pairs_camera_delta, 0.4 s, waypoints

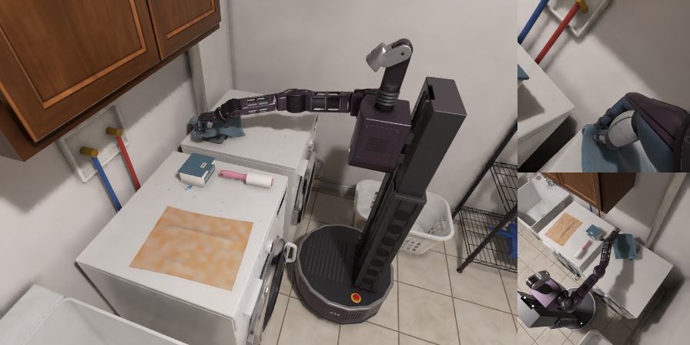R -261 -186 1307, -40 65 65, -91 -36 -20, 0, tips 12 30 105, 19 42 106, 4 43 106, -11 38 102, -23 40 92. Camera 1672, 0 -74 -67

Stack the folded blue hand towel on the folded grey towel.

position x=+5 y=+7 z=-8 rotation rx=+0.1 ry=-0.4 rz=-0.4 thumb thumb_x=+7 thumb_y=+41 thumb_z=-27 index index_x=-5 index_y=-25 index_z=-14 middle middle_x=+1 middle_y=-14 middle_z=-8 ring ring_x=+0 ring_y=+1 ring_z=+0 little little_x=+0 little_y=+0 little_z=+0
